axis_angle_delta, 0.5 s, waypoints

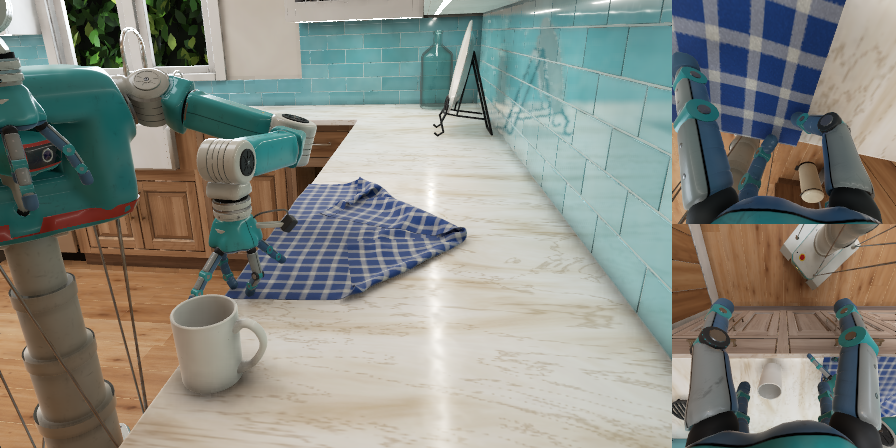R 418 1 233, 0 0 -100, 0 100 0, 126, tips 0 -73 123, 72 0 123, 0 72 123, -72 0 123. L 444 265 13, -1 0 -100, 97 26 0, 26, tips 0 20 123, 96 0 109, 0 -19 123, -96 0 108. Camera 1141 -23 401, -77 53 -36, 58 81 -3

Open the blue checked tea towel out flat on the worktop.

right position: 0.1 0.0 0.0
left position: -0.5 6.4 4.3; rotation: 0.00 0.02 1.00 8.9; gripper: 2.8; thumb: 0.0 0.0 0.0; index: 0.0 0.0 0.1; middle: 0.0 -0.2 0.0; ring: -0.1 0.0 0.0
